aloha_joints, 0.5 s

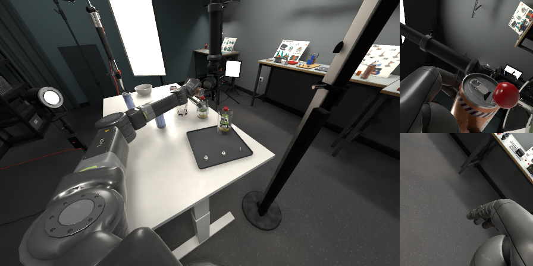R joints 29 110 10 108 108 -82 20, 356 -429 300, 0 0 -100, 100 0 0, 96, tips 15 -12 123, 21 106 124, 4 106 125, -13 107 122, -28 104 102. L joints 78 64 -71 67 6 -23 52, 690 599 154, 62 51 -60, -73 8 -68, 42, tips 15 -17 124, 24 -73 125, 5 -75 125, -10 -42 56, -22 -41 51. Torso joints 261. Base. Head 39 36. Camera 93 56 462, 59 52 -62, 63 -77 -4
[1.363, 1.118, -1.241, 1.163, 0.100, -0.399, 0.903, 0.44, 0.015, -0.017, 0.124, 0.024, -0.073, 0.125, 0.005, -0.075, 0.125, -0.010, -0.042, 0.056, -0.022, -0.041, 0.051, 0.500, 1.915, 0.181, 1.876, 1.883, -1.432, 0.351, 1.00, 0.015, -0.012, 0.123, 0.021, 0.106, 0.124, 0.004, 0.106, 0.125, -0.013, 0.107, 0.122, -0.028, 0.104, 0.102, 0.261, 0.000, 0.000, 0.000, 0.689, 0.623]

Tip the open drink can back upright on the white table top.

[1.363, 1.118, -1.241, 1.164, 0.100, -0.400, 0.903, 0.29, 0.016, -0.043, 0.118, 0.023, -0.060, 0.122, 0.005, -0.062, 0.121, -0.011, -0.042, 0.056, -0.021, -0.041, 0.052, 0.501, 1.914, 0.180, 1.876, 1.883, -1.432, 0.351, 1.00, 0.015, -0.012, 0.123, 0.021, 0.106, 0.124, 0.004, 0.106, 0.125, -0.013, 0.107, 0.122, -0.028, 0.104, 0.102, 0.261, 0.000, 0.000, 0.000, 0.687, 0.621]
